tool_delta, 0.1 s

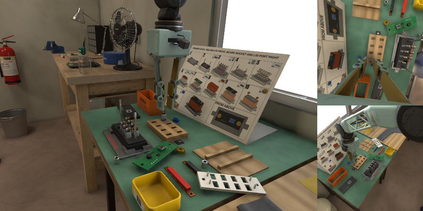R 30 237 690, -1 100 -1, -88 -1 -48, 25. Camera 325, 1 34 94, 100 -2 0

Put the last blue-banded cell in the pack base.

R501501512501500500500
